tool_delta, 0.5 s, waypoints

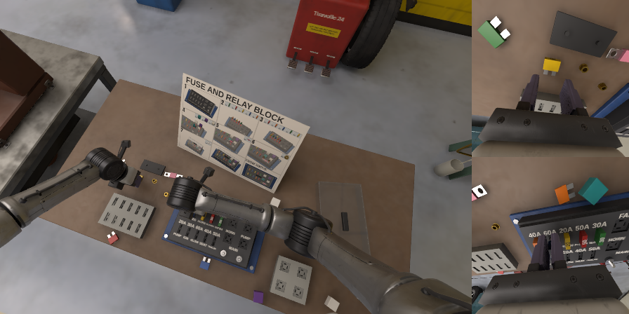R -129 730 114, 0 100 -1, 95 0 -32, 8. L -371 770 212, 0 100 0, 97 0 -25, 39. Base. Head -11 69. Camera 1660, 0 93 36, 100 0 0

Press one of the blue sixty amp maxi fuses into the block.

R499500500501500499492 L499500504501500500500 E500500
